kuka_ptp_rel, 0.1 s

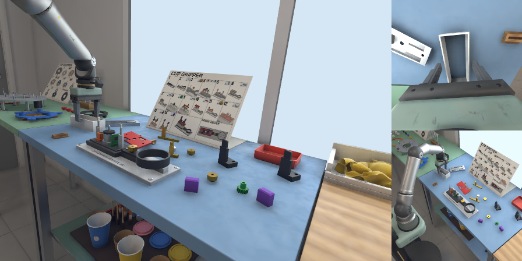R joints -30 40 0 85 0 56 111, 554 291 46, 0 0 -100, -99 -15 0, 75. Torso joints 475. Base. Camera 116 -573 246, 79 56 -25, 59 -80 8

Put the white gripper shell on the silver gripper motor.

PTP_REL {A1 -0.01, A2 0.23, A3 -0.02, A4 0.15, A5 0.01, A6 -0.39, A7 -0.01}
